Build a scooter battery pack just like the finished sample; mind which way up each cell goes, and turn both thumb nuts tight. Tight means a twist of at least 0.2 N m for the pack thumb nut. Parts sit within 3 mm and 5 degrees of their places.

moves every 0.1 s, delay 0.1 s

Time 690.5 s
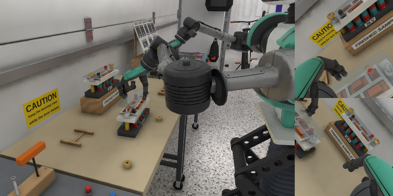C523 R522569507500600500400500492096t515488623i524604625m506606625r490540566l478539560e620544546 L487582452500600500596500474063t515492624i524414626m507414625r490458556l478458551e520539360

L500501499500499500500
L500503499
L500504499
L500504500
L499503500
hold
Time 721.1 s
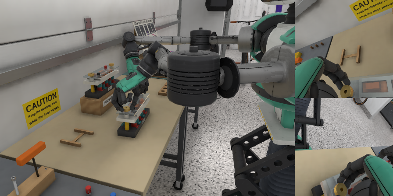C523 R493584474501600498536497407019t514529624i524563625m506563625r490540564l479539557e560538512 L481584430497600499598504518019t515471624i523437625m506436624r490460562l479461557e521531351

R502499500499560500500t503518495i498492498m500493498r500500497l500500498e546501551 L500499498500558500500t501486496r500500497l500500498
R501499499499560501500l500500498 L500499499501558500500t500485495i499507498m500506498l500500498
R501499499499556501500m500492497r500500497l500500498 L499500499501554500500r500500497l500499498e514498470
R501499499499551501500r500500497l500501498 L499500499501550500500t499486496i499508498m500507498l500499498
R500500499499548501500 L499499500501547500500r499499498l500499498
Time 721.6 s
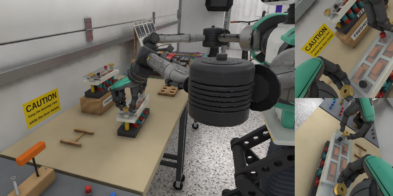C523 R493584475499600498443498418018t514530624i523563625m506563625r490540560l479540554e579537533 L481584430498600501574502432018t516469623i523436625m506437624r491460559l479460553e528531333

R500500499500547501500r500501498l500501498 L499499500502546500500e500505500
R500500499500546500500 L499500500501545500500
R500500499500548500500 L499500500501547500500r500499499l500499499e491509518
R500500499500550500500t504517495r499501499l500501499 L499500500501549499500
R499500499501554500500 L499500500501552499500
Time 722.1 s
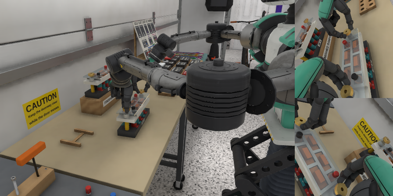C523 R493584474497600499400497493018t513531624i523563625m506564625r490541557l478541552e582532535 L481584430500600503495503400018t516470624i523437625m506437625r490459557l478459551e526534337

R499500499501558500500 L499500500500556500500t499485496r500498499e483508551
R499500500501562500500r500502499 L499500501500559500500
R499500500502562500500 L499500501500560499500
R500500500502545500500 L500500501500544499500
R500500500502522500500 L501499501500522499500
